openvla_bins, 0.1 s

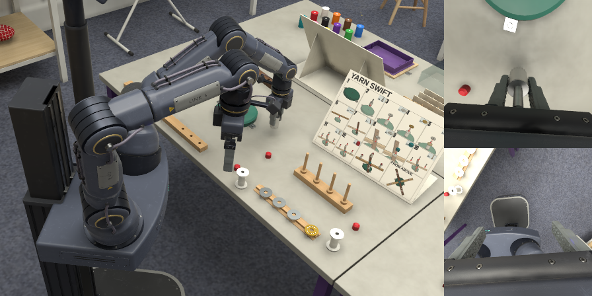R 19 3 1244, -7 75 66, -8 65 -75, 110. L 200 -105 1946, -7 75 66, 63 -48 61, 31. Base. Camera 1260, 7 -75 -66

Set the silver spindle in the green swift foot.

128 128 128 128 128 128 255 124 125 130 130 117 118 0 128 128 128
